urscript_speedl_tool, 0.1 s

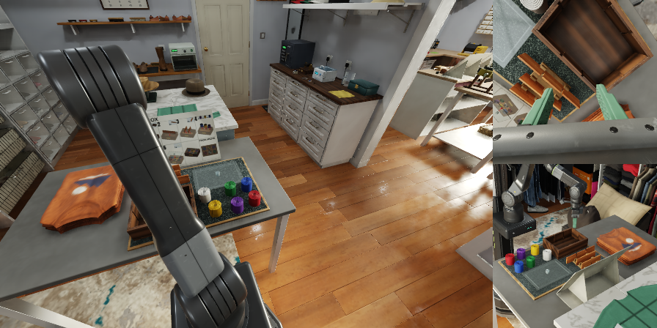R -384 487 565, 0 100 0, -36 0 -93, 61. Base. Camera 728, 0 64 76, 100 0 0

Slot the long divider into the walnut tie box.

speedl(in_tool([-0.038, -0.061, 0.071, 0.00, 0.01, -0.62]), a=5)
rq_move(127)
set_base([0.000, 0.000, 0.00])
